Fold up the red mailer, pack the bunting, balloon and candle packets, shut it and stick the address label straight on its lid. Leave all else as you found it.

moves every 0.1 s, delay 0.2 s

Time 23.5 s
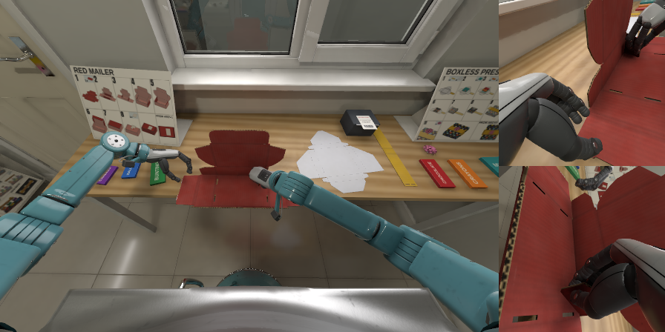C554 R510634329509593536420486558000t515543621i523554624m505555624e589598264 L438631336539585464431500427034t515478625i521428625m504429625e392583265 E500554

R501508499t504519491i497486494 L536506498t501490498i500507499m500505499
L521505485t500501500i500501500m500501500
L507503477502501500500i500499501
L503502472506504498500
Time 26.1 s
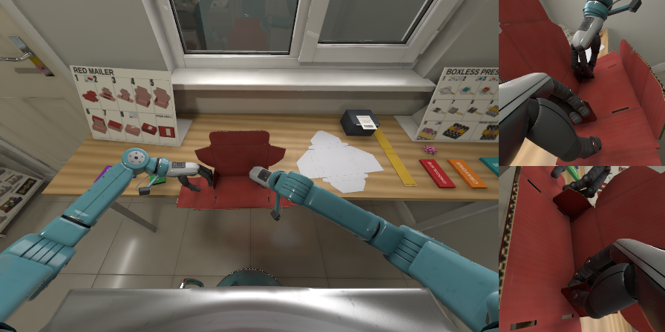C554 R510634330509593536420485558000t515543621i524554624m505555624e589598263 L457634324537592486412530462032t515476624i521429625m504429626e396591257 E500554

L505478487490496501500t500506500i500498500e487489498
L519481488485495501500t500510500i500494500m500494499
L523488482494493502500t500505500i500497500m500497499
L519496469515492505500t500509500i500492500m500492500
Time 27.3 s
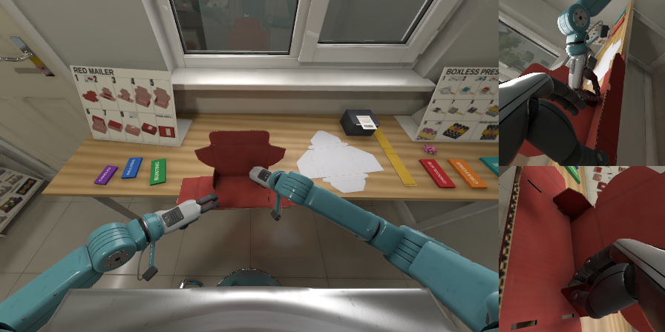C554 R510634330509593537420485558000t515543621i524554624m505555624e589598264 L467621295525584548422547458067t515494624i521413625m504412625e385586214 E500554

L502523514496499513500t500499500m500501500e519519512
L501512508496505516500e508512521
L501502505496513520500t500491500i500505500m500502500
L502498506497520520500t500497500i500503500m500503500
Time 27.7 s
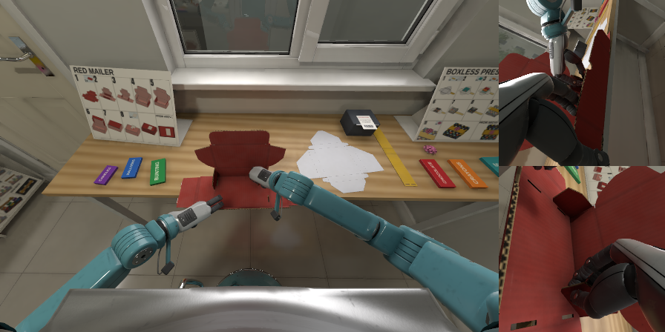C554 R510634330509593537420485558000t515543621i524554624m505555624e588598264 L467632301509587549417534456068t515495624i521412625m504412625e396595212 E500554

L502496508498525518500t500495500i500505500m500505500
L501496508499530517500t500496500i500505500m500505500
L501496509499533517500i500505500m500505500e490484554
L503495510499528513500t499496500i500510500m500505500e501490545
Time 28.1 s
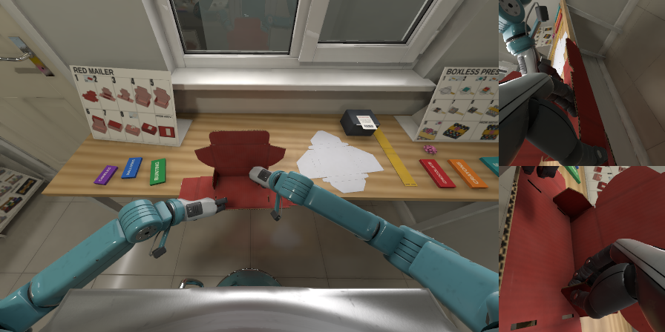C554 R510634329509593537420485558000t515543621i524554624m505555624e589598263 L467631303498589546402506484059t516489624i521416625m504416625e391594230 E500554

L507494512499518508500t498502500i500505500m500505500
L513494511i500509500m500509500
L520495510500498498500m500510500
L522497506500493496500m500510500
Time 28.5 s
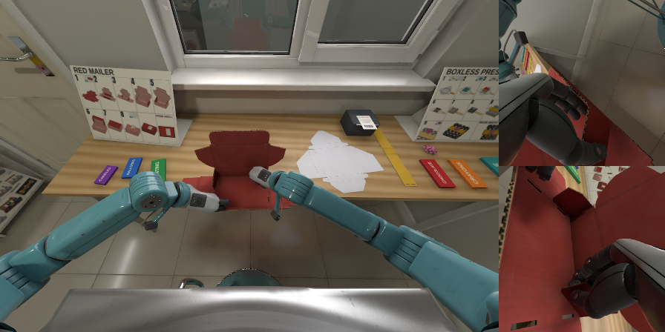C554 R510634330509593537420485558000t515543621i524554624m505555624e589598263 L469629307499589546402490518049t517487625i521424625m504422625e390590249 E500554

L521500502500492496500t499499500i500505500m500505500
L517502498500493497500i500505500m500504500
L512502495500495497500i500503500m500500501
L506502495500497498500t501490499i500504499m500502499
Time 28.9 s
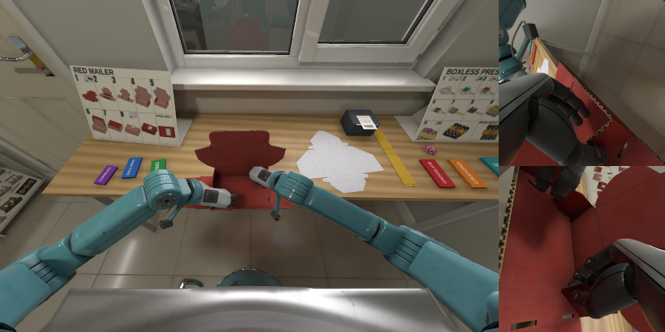C554 R510634329509593537420485558000t515543621i524554624m505555624e588598263 L478628309499589546401494509043t515490625i521431625m504432625e397595252 E500554

Lt502479497i500509497m500505498
L493496502500498499500t502483498i500507498m500504498
L480487505500496498500t501490499i500503499
L476478500500492496500t500499500i500498500m500498500
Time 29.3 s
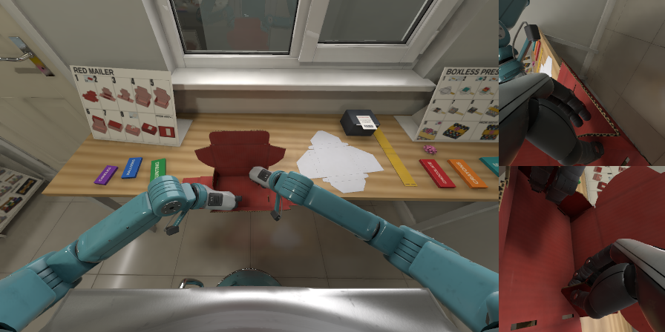C554 R510634329509593537420485558000t515543621i524554624m505555624e588598263 L480628307499589546400496505026t516478623i521438624m504436624e400597249 E500554

L482470491499488494500t499501501i500495501m500496501
L485474491488484489500t499508502i500487502m500489502
L481488499471479484500t499508501i500486502m500488501
L474499504461478478500i500490501m500492501e489492494
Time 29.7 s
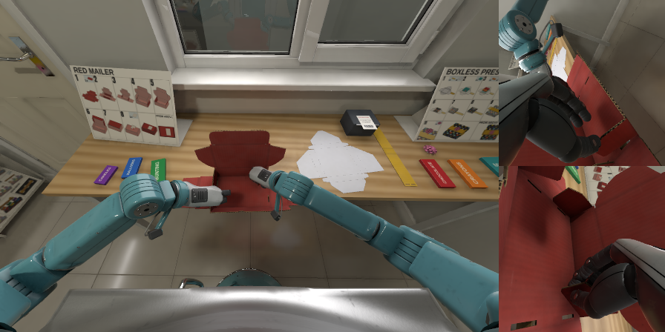C554 R510634330509593537420485558000t515543621i524554624m505555624e589598264 L472618305500590544400504491024t516474623i521437624m504434624e392593246 E500554

L470502505461478474500t500504500i500495500m500495500e488492485
L467504504466479472500t500503500i500497500e488493476
L464506503471480471500i500497500m500497500e491495471
L462510501476480471500t500505500i500496500m500496500e498501466
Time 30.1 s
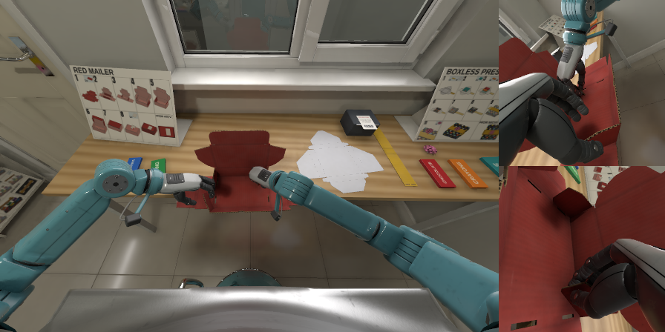C554 R510634329509593537420485558000t515543621i524554624m505555624e589598263 L462617304526597496414521454043t515482624i521424625m504424625e387589242 E500554

L461513498480480471500t500504500i500496500m500495500
L459523494485479471500t500505500i500495500m500496500
L455536489489479473500t500504500m500496500
L455548485492479475500t500505500i500496500m500496500
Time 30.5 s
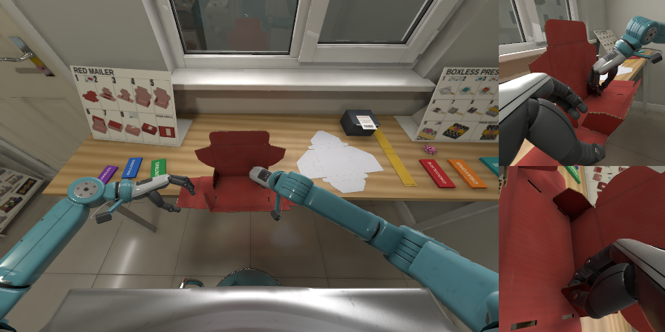C554 R510634330509593537420485558000t515543621i524554624m505555624e589598263 L447621303567572481444532423052t515486624i521420625m504419625e386589228 E500554

L457556484495480478500t500509500i500491500m500491500
L467551485498483483500t500514500i500487500m500487500
L484529491499491491500t500514500i500486500m500487500
Lm500491500
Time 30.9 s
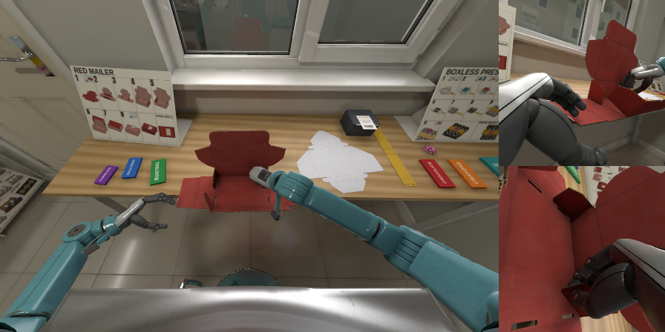C554 R510634330509593537420485558000t515543621i524554624m505555624e589598264 L428639298591542500484537408066t515493624i521412625m504412625e398598217 E500554

hold
hold
L501501501
hold
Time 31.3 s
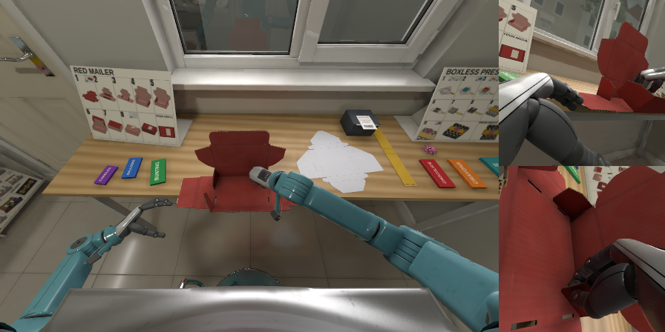C554 R510634330509593537420485558000t515543621i524554624m505555624e588598263 L426643296593537505490537408090t515506624i521401625m504401625e402600218 E500554

L501505503
L501514506
L503519508
L507515506501501500500
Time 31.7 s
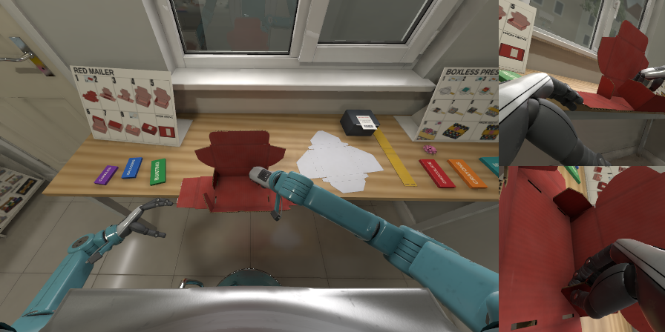C554 R510634330509593537420485558000t515543621i524554624m505555624e588598264 L426645297593538504490537408090t515506624i521400625m504401625e402601219 E500554

L511507504
L517500502
L520493500
L517484501
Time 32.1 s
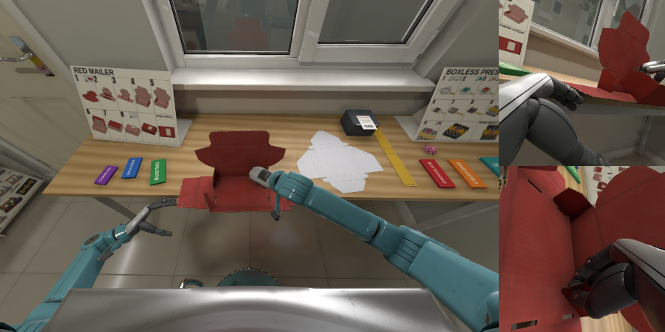C554 R510634330509593537420485558000t515543621i524554624m505555624e588598263 L430650299593537504489538408090t515506624i521400625m504401625e405603225 E500554

L514477503500498500500t501502500i500498500m500498500
L516475506502494498500i501497500
L521476509504490497500t500504499i501495499m500496500e513502477
L526476514506486496500t500504499i501495498m500495500e522505478
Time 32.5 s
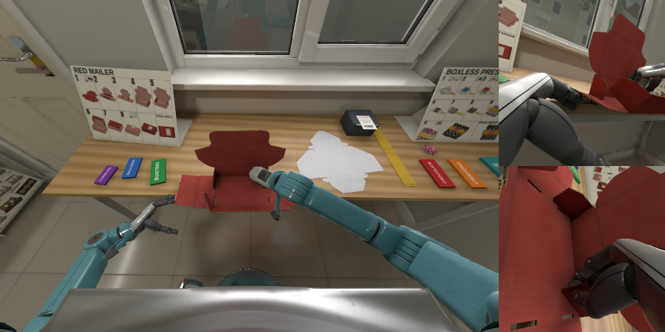C554 R510634330509593537420485558000t515543621i524554624m505555624e589598263 L437642300592538506491538408092t515507624i521399625m504400625e406603218 E500554

L529475515506485496500i501494498
L529476511505489497500t500503499i501494498m500497500
L525481507503493498500
L514491504i501498499
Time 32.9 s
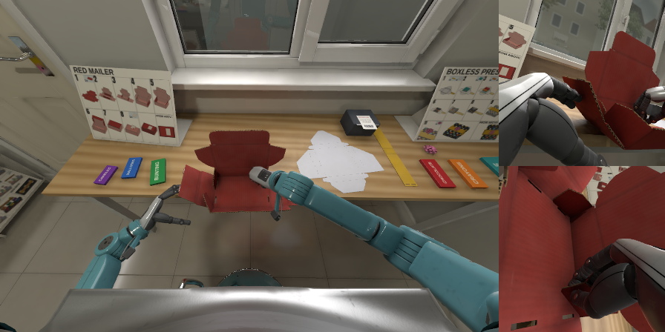C554 R510634329509593536420485558000t515543621i524554624m505555624e588598263 L448631306591532526510545411096t515511623i521394624m504395626e415604208 E500554

hold
hold
Li501500500
L500500500i501502500
Li501504501
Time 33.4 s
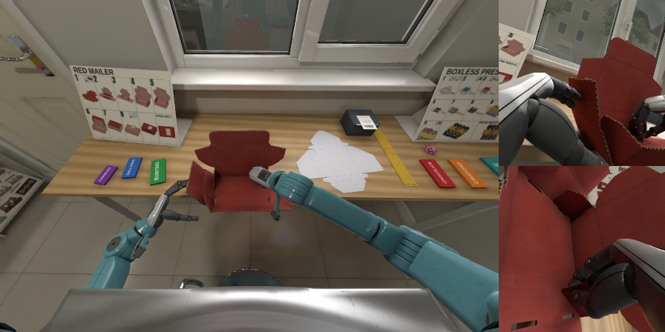C554 R510634329509593537420485558000t515543621i524554624m505555624e589598263 L453628307590530531514546412096t515512623i521392623m504394626e420605205 E500554

R501511499 Li501506502
R501506502 L500501501i500507502
R501500505 L501501501i500508502
R501499505499500499500 L509499500i500508502
L519497499i500507502
L524496499i500506502
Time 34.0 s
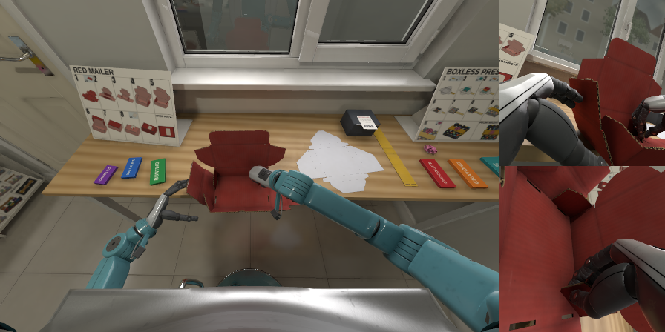C554 R510634330510593535420486558000t515543622i524554624m505555624e588597264 L453628307590530531514546412096t515512623i521399625m504394626e420605205 E500554

R500503500 L523495499i500505501
R500508498 L515497500i500504501
R501513495 L506499500
R501513495
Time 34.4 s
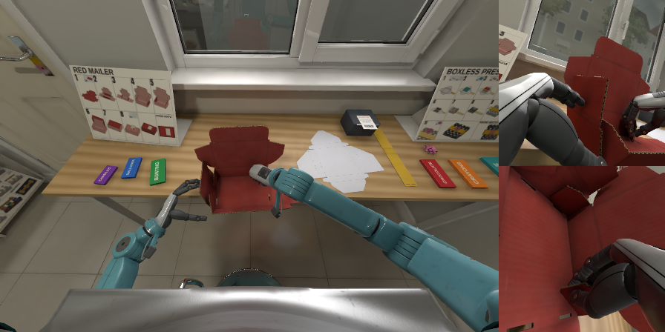C554 R510633330510593535420486558000t515543622i524554624m505556624e588597265 L462626306590530531514546412096t515512623i521405627m504394626e423605203 E500554

hold
Li500501500
hold
Li501500500
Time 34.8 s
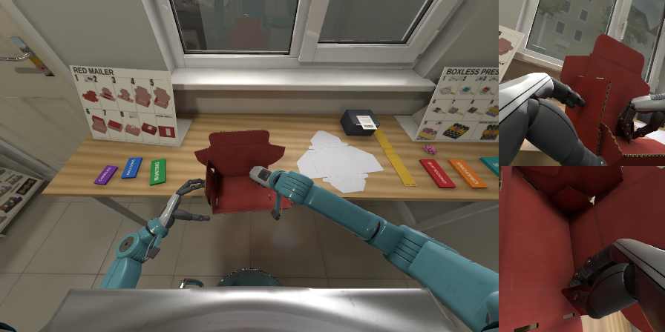C554 R510634330509592537420485558000t514543621i524554624m505556624e588598263 L463626306590530531514546412096t515512623i521406627m504394626e424605203 E500554

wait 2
Li500499500
L502499501502499501500t500498501i500502500m500502500e500499499
L510493500508493502500e513499491
L515489500511488503500t500493502i500500501m500503500e524499486
L511489505505490502500t500494501i501496499m500504500e512499491
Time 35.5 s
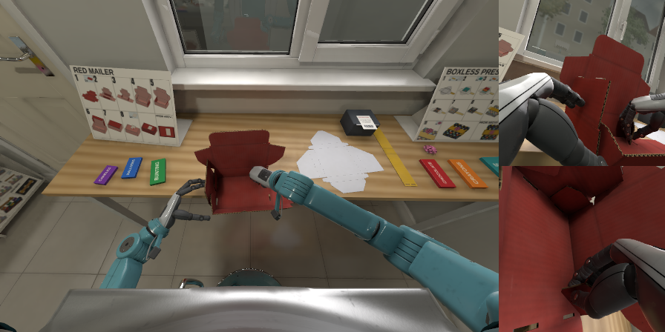C554 R510634330509592537420485558000t514543621i524554624m505556624e589598263 L464625307589530533516549414096t515512623i520406627m504395626e424605203 E500554

L503492510498495500500t500498501i501498499m500504500e494499501
L500496513497498499500m500504500e490501507
L501497512498501499500i500500499m500505500
L503499511498510501500
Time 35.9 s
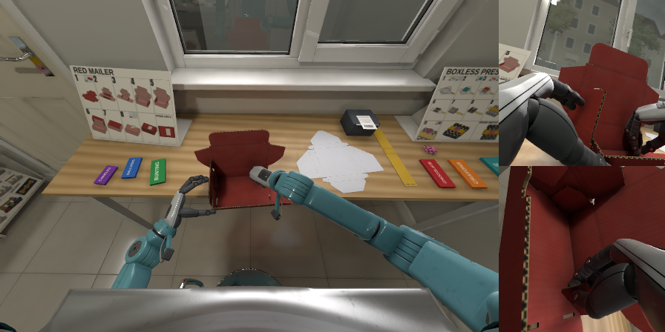C554 R510634330509592537420485558000t514543621i524553624m505556624e589598263 L467621309584530545525553419092t514509624i521404626m504399625e428605200 E500554

L505500511498517503500t501491502i500502500m500501500
L505501509497517506500t501478504i500510501m500504500
L505501506496515508500t501467503i500517501m500507500
L507501505494513510500
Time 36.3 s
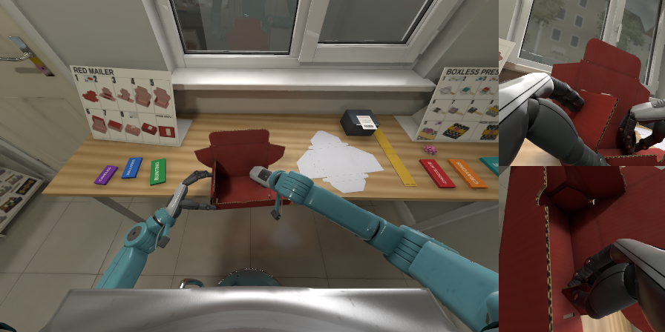C554 R510634330509592537420485558000t514543621i524553624m505556624e589598263 L468621313589533531510551415089t515508624i521405626m504403625e418605209 E500554

L508502505491511513500t500478499i500510500m501509500
L508504505488510515500t500488498i500504499m500508500
L509506505486508516500t500492498i500501499m500509500
L506506505486504514500t500498499i500495500m500505500e462465547
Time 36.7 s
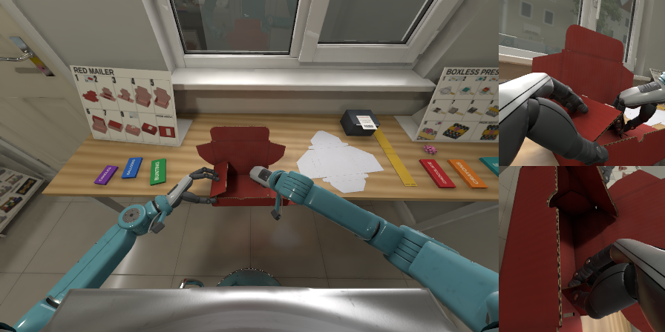C554 R511634330510592537420485558000t514543621i524554624m505556624e589598264 L471622314586549511488542410060t516488627i521422626m504405625e401600221 E500554

L503506504487501512500t499508499i500487500m500499500e483481529
L503506503488500511500t499513499i500483500m499496501e499496515
L502507499489501511500t499513499m498495501
L499506496492504511500t499506499i500496499m498499501
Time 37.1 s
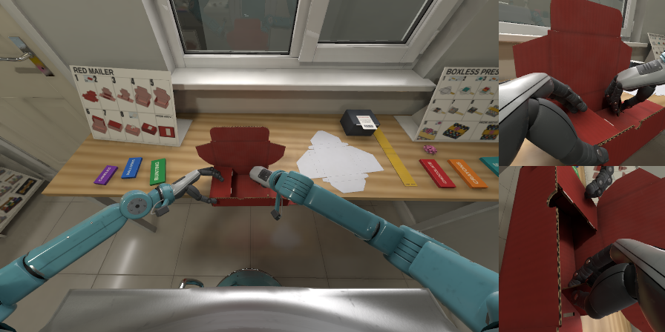C554 R511634330510592537420485558000t514543621i524554624m505556624e588598264 L472623315576565496477522405066t516492625i521414626m506408624e385587238 E500554

L496505494497511512500i500500499m497500501
L495504495501519512500t500497500i500501500m498504500
L493503497505527515500t500496500i500503500
L493502500508532516500t500494500i500506500m499508500
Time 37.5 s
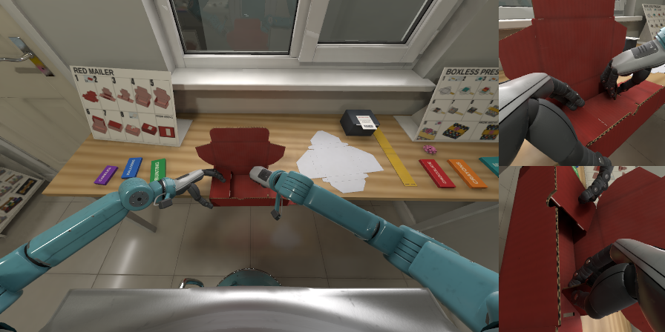C554 R510634330509592537420485558000t514543621i524554624m505556624e588598263 L471625313563576485464511407082t515501624i521407625m505401625e385586243 E500554

L496502503511531516500t500495500i500505500m499512500
L500503504512528514500t500493500i500507500m499513500
L501504505513524512500t500489500i500510500m499512500
L501505506515524511500t500488500i500512500m499500500
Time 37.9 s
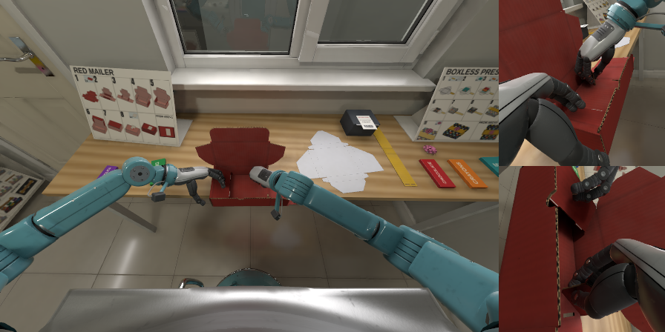C554 R510634330510592537420485558000t514543621i524554624m505556624e588598263 L469626313536590475427511433071t515495624i521412625m505406625e385582255 E500554

L504506506517531512500t500489500i500510500m500497500
L506507506518537515500t500498500i500501500m500501500
L506509505515532515500m500504500
L503512502510522514500t500498500i500502500m500509500
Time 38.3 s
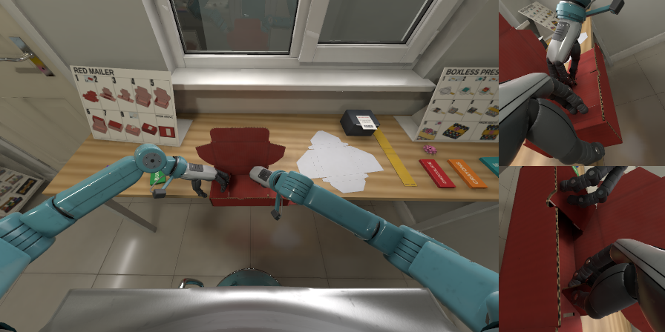C554 R511634330510592537420485558000t514543621i524554624m505556624e588598264 L469628316511599488404507471052t515482624i521423625m504408625e390581264 E500554

L501516499505511515500
L499516497501503513500t500496500i500505500m500505500
L497511496500500504500t500496500i500505500m500504500
L494507498500499496500t500496500i500505500m500504500
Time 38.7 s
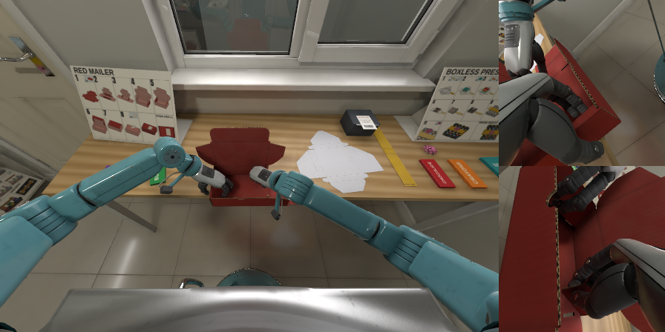C554 R510634330510592537420485558000t514543621i524554624m505556624e588598263 L469633316488599500401488499046t515481624i521423625m504417625e396581273 E500554

L495504499500500493500t500496499i500505499m500504500
L496503501500500493500t500496499i500505499m500504500
L497502502500500493500t500496499i500505499
L497502502500500494500t500496500i500505500m500503500
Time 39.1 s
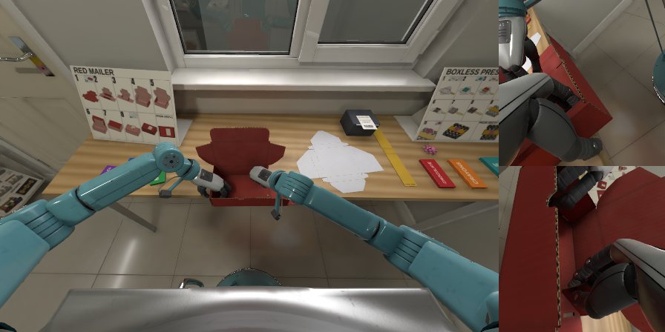C554 R510634330509593537420485558000t514543621i524554624m505556624e588598263 L468636315492600500400492499038t515477624i521427625m504421625e395582271 E500554

Lt500496499i500506499m500503499
Lt500495499i500507499m500503499
Lt500494499i500508499m500504500
Lt500494499i500508499m500503500
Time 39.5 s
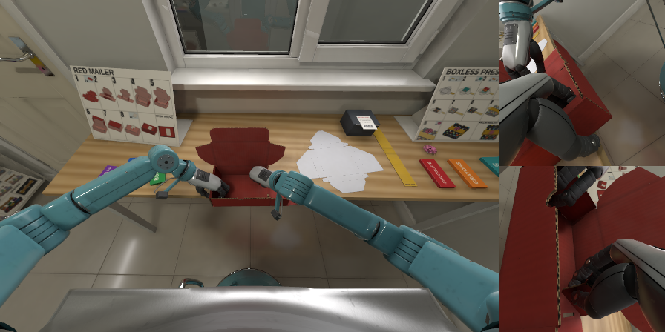C554 R510634330509593537420485558000t514543621i524554624m505556624e588598263 L467636316499600500400499499030t515472623i521429625m504425625e394582268 E500554

Lt501494499i500508499m500503500
Lt501494498i500509498m500504499
Lt501494499i500509498
Lt500494499i499509498m500504500
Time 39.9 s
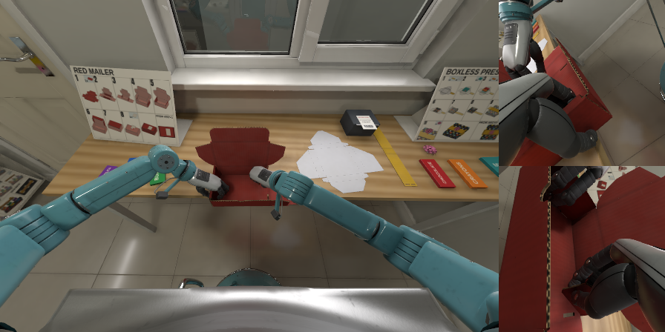C554 R510634330509593537420485558000t514543621i524554624m505556624e588598263 L467636316499600501400499499019t516465622i521434625m504429624e394582268 E500554

Lt500494499i499508498m500504500
L500500501t500492498i499508498m500504500
Lt501490497i500508498m500504499
Lt501489496i500508498m500504499
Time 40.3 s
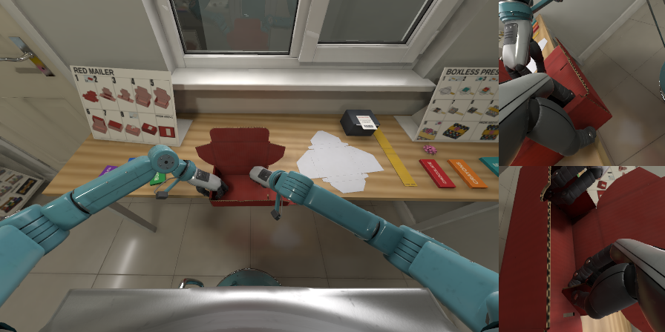C554 R510634330509593537420485558000t514543621i524554624m505556624e588598263 L467636316499600501400499499010t516462622i520441624m504433624e394582268 E500554

Lt501488495i500509497m500504499
Lt501486495i500511497m500504500
Lt501485494i499512496m500503499
Lt501484494i499513496m500503500
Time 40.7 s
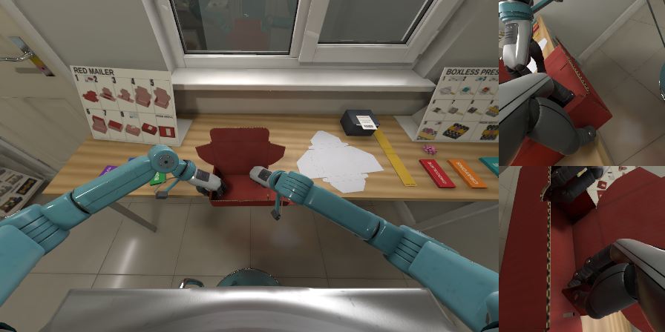C554 R510634330509593537420485558000t514543621i524554624m505556624e589598263 L467636316499600501400499499006t516461622i521441624m504438623e394582268 E500554

Lt501482493i499514495m500503499
Lt501481492i500515494
Lt502479491i499516494m500504499
R502509498497496498500t504516493i496488494m500494497 Lt501481492i499515494m500503499
R506505498493487493500t503510496i496492496m500496498 Lt500486495i499511496m500501500
R511502499491478490500t503507498i497494498m500497499 Lt500490496i500509497m500499500
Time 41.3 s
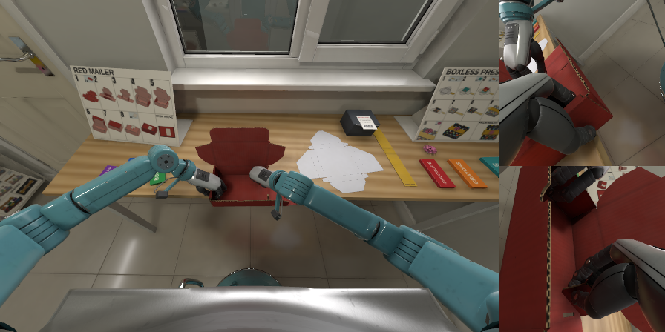C554 R511634330509593537419485557000t514543621i524554624m505556624e589598263 L467636316499600501400499498004t516461622i521442625m504441623e394582268 E500554

R513501501492475492500t503504499i498495498m500498499 Lt500492498i499507498m500498501
R512500501493476496500t502503500i499496499m500499500 Lt500494499i499505499
R510500500494478499500t502502499i499497499m499500500 Lt499496499
R508500500495482500500t501502499i500498499m499500500 Li500505498
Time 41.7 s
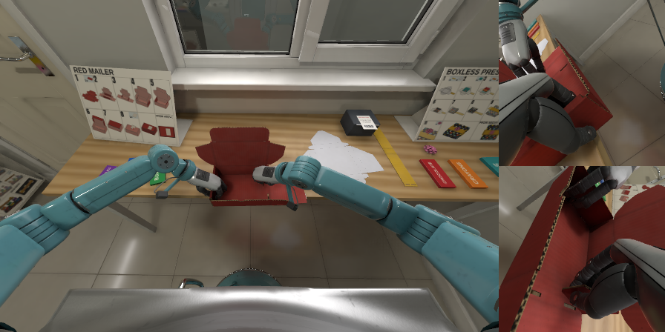C554 R514634329509595530405499532000t514541622i521554624m504556624e594589272 L467636316499600501400499499006t516461623i521441625m504439624e394582268 E500554

R504501501497490501500t500501500i500499500m500499500 Lt499497499i500504498m500499500
Rt500501500i500501500m501500500
R500501500t500499500i500502500m501502500
Rt500499500i500502500m500503500 Lt500496499i500504499
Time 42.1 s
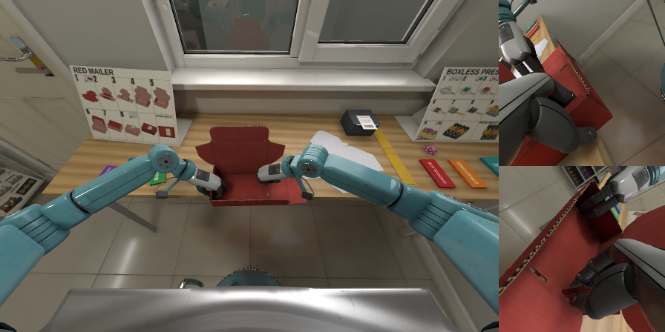C554 R516634329503596526401500511001t514540623i521555625m504556624e598582276 L467636316499600501400499499007t516462623i521441625m504439624e394582268 E500554

Rt500498500i500503500m500503500
Rt500492500i500508500m500507500
Rt501491501i500508501m500507501
Rt501491501i500507501
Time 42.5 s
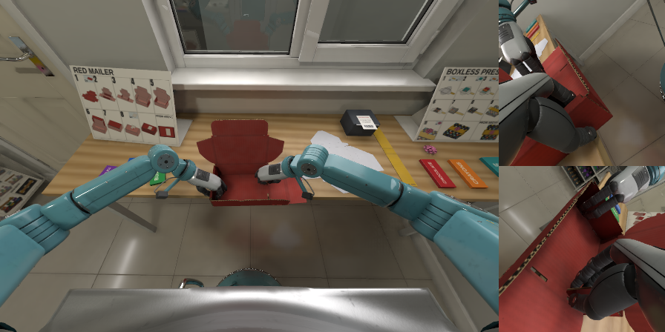C554 R517634329503596526401500511005t514538623i521558625m504559624e598582276 L467636316499600501400499499007t516462623i521441625m504438624e394582268 E500554

hold
Rt501497501m500501500
Ri500501500m500501500 Lt500497499
hold
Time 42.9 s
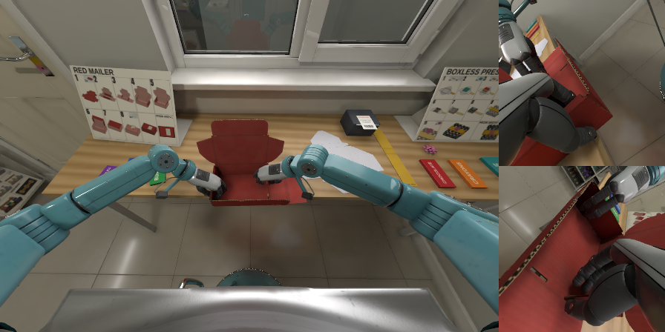C554 R516634329503596526401500511022t514529624i521565625m504565625e598582276 L467636316499600500400499499007t516462623i521441625m504438624e394582268 E500554

hold
R500476494t500501500i500499500m500499500
R498454489t500503500i500497500m500497500
R494455493498499504500t500505499i500497499m500499499
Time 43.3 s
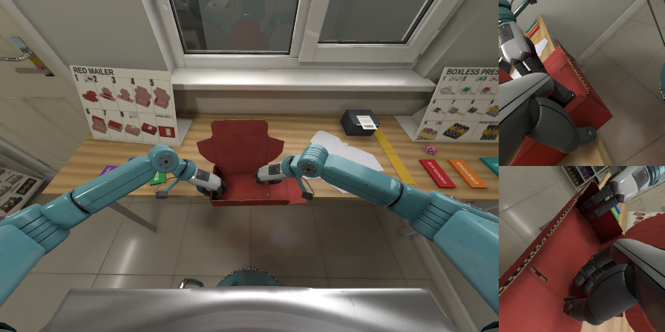C554 R516633328503597526401500511024t515527624i521566625m504566625e598582276 L467636316499600500400499499007t516462623i521441625m504438624e394582268 E500554

R486470502494497509500t501510497i500494498m500497499
R466482513486492521500t502517495i500490497m500495498
R445488520481489531500t500502501i500498501m500497501
R434495516485492525500i500500502m500497501
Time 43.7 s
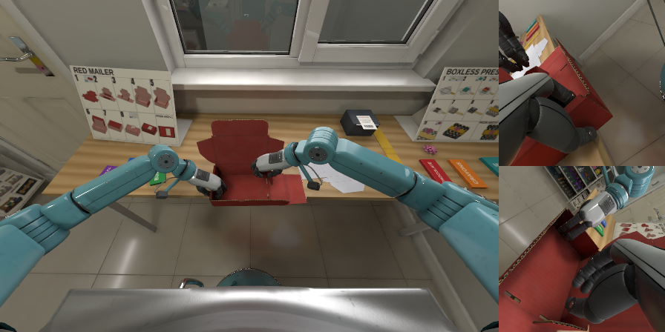C554 R511617327493598520401491508013t516534623i521561624m504563624e600578279 L467636316499600501400499499007t516462623i521441625m504438624e394582268 E500554

R431503507493496513500t499495503i500501502m500498501
R437507501t499500501i500497500m500496500
R447510499500500501500t500506498i500495498m500498499
R464511499t500502500i500498500m500499500
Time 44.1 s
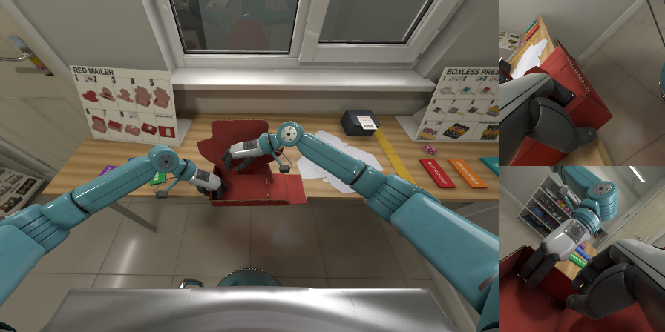C554 R483616331463593500407463502009t515535624i521559626m504559625e580583287 L467636316499600500400499499007t516462623i521441625m504438624e394582268 E500554

R480511499t500504499i500498500m500499500
R492507499t501508498i500495499m500498500
Rt500498500i500501500m500499500
Rt500496501
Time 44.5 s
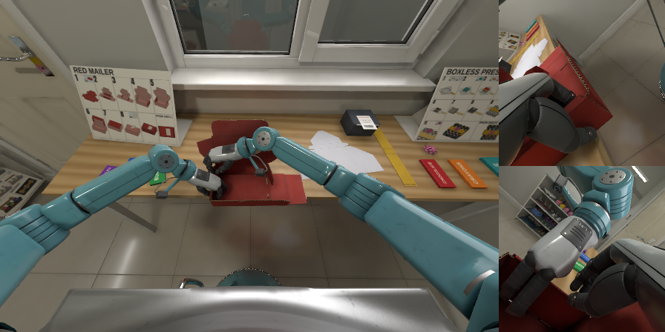C554 R470620331463593500407463502002t515540624i521555625m504557625e565584288 L467636316499600500400499499007t516462623i521441625m504438624e394582268 E500554

Ri500502501
hold
R500501500t500504500i500496500m500496500
R500502499500499500500t500504500i500495500
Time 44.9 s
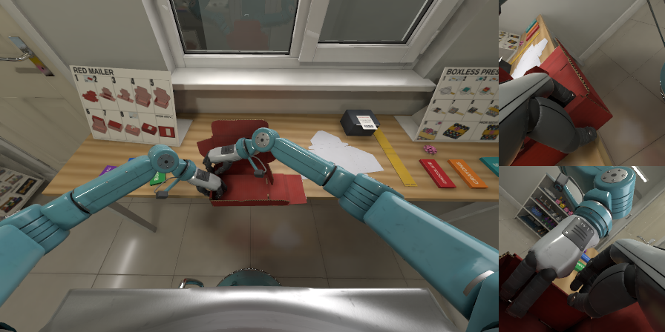C554 R469620331463593500407463502004t515538624i521556625m504557625e565584288 L467636316499600500400499499007t516462623i521441625m504438624e394582268 E500554

R500503499t500504500i500495500m500496500
R500504499t499500500i500499500m500501500
R501506499t501508497i499494497m500498499
R502507500t502518493i499487495m500494498
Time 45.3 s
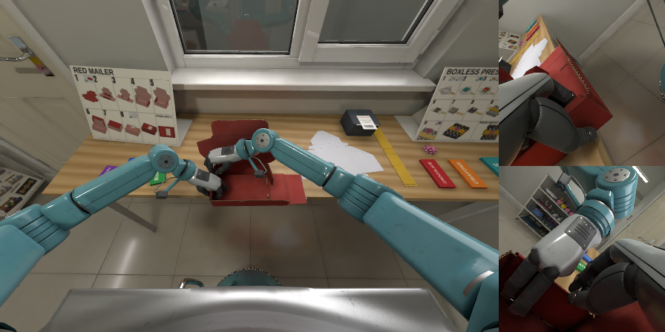C554 R469621331463593500407463501000t515541624i521552626m504553625e565584288 L467636316499600500400499499007t516462623i521441625m504438624e394582268 E500554

R502508500t503522491i499485494m500492497
R503512501t502514495i499489496m500494498
R504516501500500499500t502507498i498493497m500497499
R504519501t501502500i497497499m500498500
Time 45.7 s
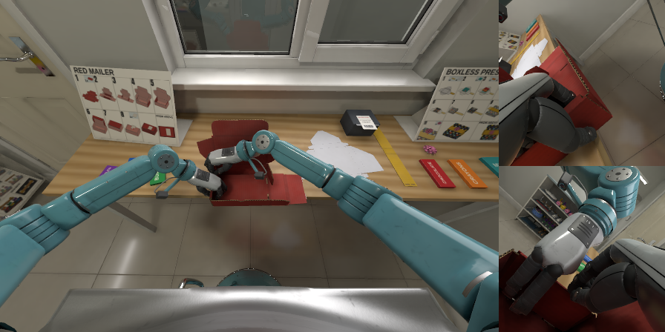C554 R469622331462592501408462501000t514546623i524550625m504552625e565585288 L467636316499600501400499499007t516462623i521441625m504438624e394582268 E500554

R504521501i498496498
hold
hold
hold
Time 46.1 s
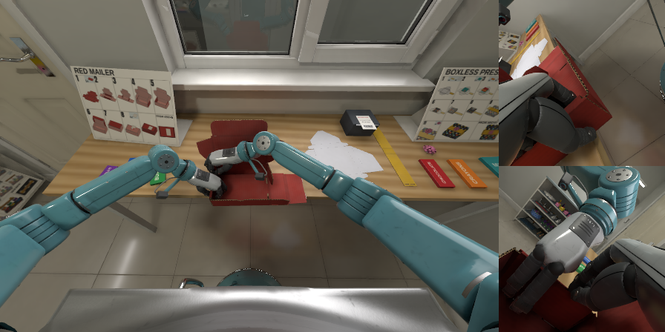C554 R469622331460592502408460500000t514546623i521553626m504553624e564586288 L467636316499600501400499499007t515462623i521441625m504438624e394582269 E500554

R503513501
R503505500
R501498500e503495505
R499492500t502502499
